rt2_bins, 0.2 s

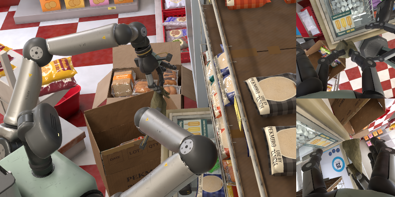R 529 2 924, 58 46 -67, -38 88 28, 122, tips 0 -71 145, 23 69 147, 0 69 147, -23 69 147. L 615 58 1017, 10 -27 -96, -94 -35 0, 3, tips 0 14 147, 23 -105 127, 0 -6 143, -23 -104 128. Camera -379 -1018 2109, 52 60 -61, 69 -71 -11

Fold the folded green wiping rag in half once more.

0 128 128 128 128 128 128 9 128 128 128 128 128 128 128 128 128 128 128 128 125 130 129 132 132 110 255 128 128 128 128 128 128 128 128 128 128 128 128
